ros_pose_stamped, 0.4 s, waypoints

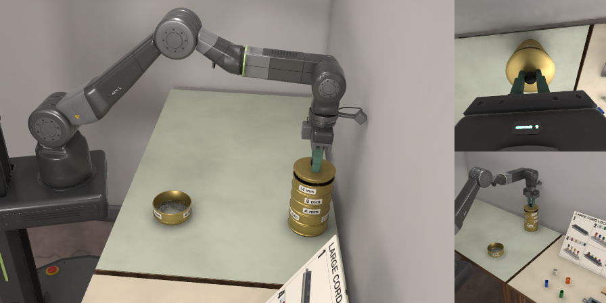R 699 -295 197, -1 0 -100, -29 -96 0, 23. Base. Camera 245 -1250 878, 19 82 -53, 98 -21 3
pose: {position: {x: 0.6993, y: -0.2953, z: 0.1969}, orientation: {x: -0.989, y: 0.148, z: 0.003, w: 0.001}}
gripper: {position: 0.0227}
base: {forward: 0.0000, left: 0.0000, turn_left: 0.000}

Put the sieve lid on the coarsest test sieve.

pose: {position: {x: 0.7005, y: -0.2953, z: 0.1890}, orientation: {x: -0.989, y: 0.149, z: 0.003, w: 0.000}}
gripper: {position: 0.0001}
base: {forward: 0.0001, left: 0.0000, turn_left: 0.000}
